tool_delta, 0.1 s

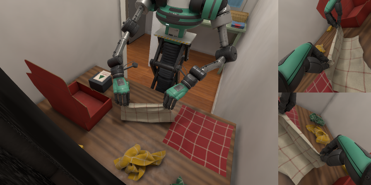R -49 558 485, 8 97 -23, 31 -25 -92, 0, tips 13 41 124, 22 53 126, 4 52 126, -13 47 122, -28 49 109. L 163 556 479, -21 97 -14, 83 25 50, 0, tips 14 -39 125, 22 -51 126, 4 -51 127, -12 -47 122, -28 -49 109. Base. Camera 694, 3 70 71, 100 -4 0

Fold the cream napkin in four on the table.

R502485507506502491500t503510497i499492497m500496498r500501500l500500500 L509510508493501503501t502486496i498510497m500504498r500500500 B500500500
